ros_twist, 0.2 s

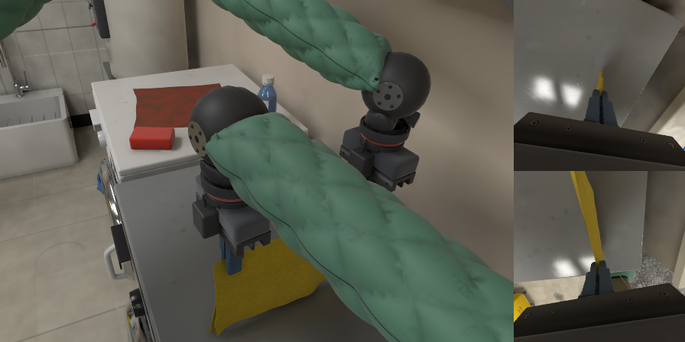R 543 142 151, 0 0 -100, 10 -99 0, 3. L 791 167 151, 0 0 -100, 10 -99 0, 3. Camera 409 -194 560, 37 73 -58, 90 -43 3

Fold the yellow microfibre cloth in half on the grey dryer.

right_twist: {linear: {x: -0.009, y: 0.087, z: -0.073}, angular: {x: 0.00, y: 0.00, z: 0.00}}
right_gripper: {position: 0.005}
left_twist: {linear: {x: -0.010, y: 0.087, z: -0.072}, angular: {x: 0.00, y: 0.00, z: 0.00}}
left_gripper: {position: 0.005}
